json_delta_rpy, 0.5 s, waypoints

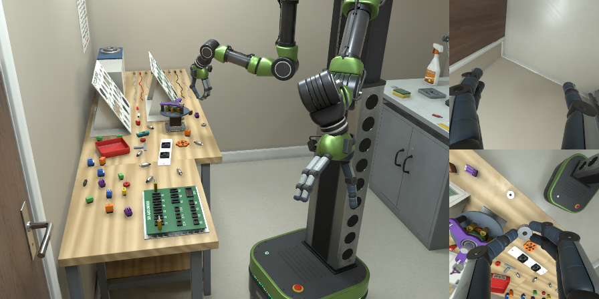R 337 -499 981, -3 6 -100, -49 87 6, 17, tips 0 -18 145, 12 16 146, -12 16 146. L 531 686 1139, 33 34 -88, -94 6 -33, 126, tips 0 75 145, 12 -74 147, -12 -74 147. Base. Camera 1099 1331 1654, -39 -81 -43, -90 43 1

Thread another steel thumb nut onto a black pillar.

{"right": {"position": {"x": 58.3, "y": -39.0, "z": 10.9}, "rotation": {"roll": 0.1, "pitch": 0.1, "yaw": 0.7}, "grip": 0.02, "thumb": {"thumb_x": 0.0, "thumb_y": 5.9, "thumb_z": -2.1}, "index": {"index_x": 0.0, "index_y": -6.0, "index_z": -2.0}, "middle": {"middle_x": 0.0, "middle_y": -5.9, "middle_z": -1.9}}, "left": {"position": {"x": 0.6, "y": -0.1, "z": 0.8}}, "base": {"forward": 0.0, "left": -0.3, "turn_left": 0.0}}
